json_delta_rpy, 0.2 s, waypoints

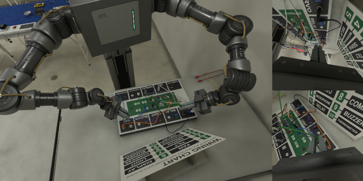R 443 -100 137, 37 58 -73, 84 -54 0, 11. L 524 186 167, -34 -69 -64, 90 -44 0, 2. Base. Camera 774 -129 831, -55 15 -82, 36 93 -6

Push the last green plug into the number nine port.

{"right": {"position": {"x": 8.2, "y": 16.0, "z": -1.2}, "grip": 0.00}, "left": {"position": {"x": 0.0, "y": 0.1, "z": 0.0}, "grip": 0.00}, "base": {"forward": 0.1, "left": 0.0, "turn_left": 0.0}}
